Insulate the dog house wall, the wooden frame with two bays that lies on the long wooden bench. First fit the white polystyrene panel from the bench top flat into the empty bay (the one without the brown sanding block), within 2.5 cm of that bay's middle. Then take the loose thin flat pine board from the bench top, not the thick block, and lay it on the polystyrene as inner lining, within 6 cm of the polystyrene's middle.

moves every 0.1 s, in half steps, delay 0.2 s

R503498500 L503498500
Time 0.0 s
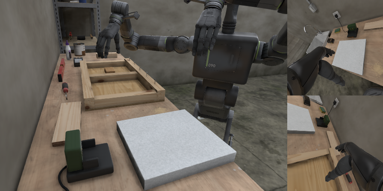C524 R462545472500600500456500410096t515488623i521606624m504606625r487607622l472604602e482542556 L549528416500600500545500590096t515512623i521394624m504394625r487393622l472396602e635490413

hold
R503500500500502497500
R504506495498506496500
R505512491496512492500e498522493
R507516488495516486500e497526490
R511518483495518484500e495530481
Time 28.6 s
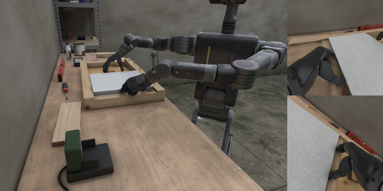C524 R455588533498600496403497476095t512492623i521597626m504606625r487607622l472604602e530552600 L486588463479579558595503531065t517509623i515401625m506456574r490460567l479461560e597551421

hold
Ri501499500
Rt502500500 Li503503501
Rt506500500i501499501
Rt507500500
Ri501498501
hold
Ri501499500
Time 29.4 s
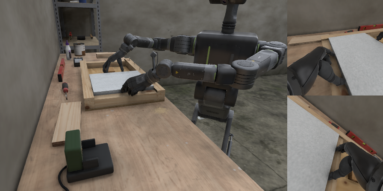C524 R454588533498600497403497476095t512491622i521596627m504606625r487607622l472604602e530552600 L486588462479579558595503531065t517509623i515402626m506456574r490460567l479461560e597551421

hold
Rt502501500i501500500
Rt506500501i501501500
R504496495t502501500 L502500504
R501496498t507500501i502501500 L503498500
R500498503t507500500 L504498495
R499498504 L505498494t499501501
R499488507i500505499 L506490492t497503501
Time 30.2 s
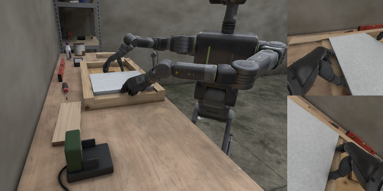C524 R454588533498600496403497475095t513492623i521597627m504606625r487607622l472604602e530552600 L487588462479579558595503531064t518509623i516402626m506456574r490460567l479461560e597551420

R498476506t502500500i499508498 L505478491t497503500
R499480504t499499500i499507498 L505480491i499497499
R500490500t497497501 Lt499501500i497491498
Rt497497500 Li498490498
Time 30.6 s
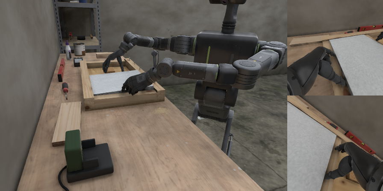C524 R454586535498600496403497475096t518492623i522602626m504606625r487607622l472604602e531551601 L487586461479579558595503531066t516511623i518405627m506456574r490460567l479461560e597551420

Rt500497500 Li498493498
Rt500498500 L501498498
Rt500499500
R502498497
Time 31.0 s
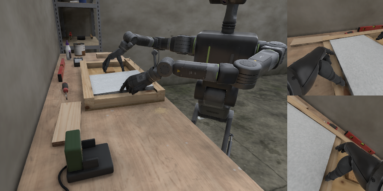C524 R454585535498600496403497475096t515489623i521605624m504606625r487607622l472604602e531551601 L487585461479579558595503530071t515512623i516396624m506456574r490460567l479461560e598551419

R502498494 L502496497
hold
hold
hold
R501490498
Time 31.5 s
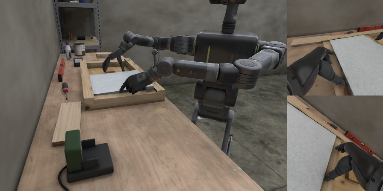C524 R454585535498600496403497476096t516488623i521605624m504606625r487607622l472604602e531551601 L487585460479579558595503530072t515512623i515395624m506456574r490460567l479461560e598550419

R502480497
R505470491
R510468477e482498494
R522476452
R534486427
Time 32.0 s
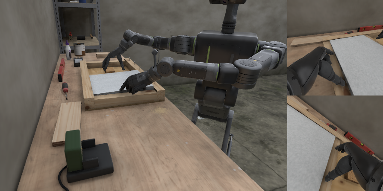C524 R454581534498600496403497476096t516488623i521605624m504606625r487607622l472604602e530550600 L487585461479579558595503530072t515512623i515395624m506456574r490460567l479461560e598550419

R541494415
R542496413e442492473
R543498412e434492464
R541498415e430486456
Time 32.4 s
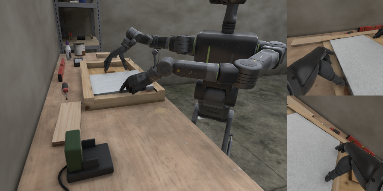C524 R460578522498600496403497476096t515488623i521605624m504606625r487607622l472604602e522548597 L488585460479579558595503530072t515512623i515395624m506456574r490460567l479461560e598550419

R535504426e438490459
R528510441e451490465
R519514462
R513516480
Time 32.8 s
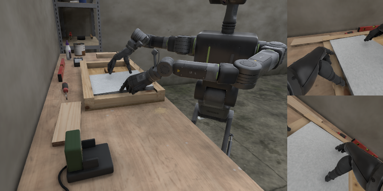C524 R467578506497600496403497476096t516488623i521605624m504606625r487607622l472604602e508546589 L487585460479579558595503530072t515512623i515395624m506456574r490460567l479461560e598550419

R506508492
hold
hold
hold
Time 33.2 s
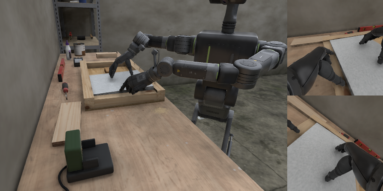C524 R470582499498600496403497476096t516488623i521605624m504606625r487607622l472604602e504544585 L487585460479579558595503530072t515512623i515395624m506456574r490460567l479461560e598550419

R503500500
R501502498
R501506498
R501508498
R503508500
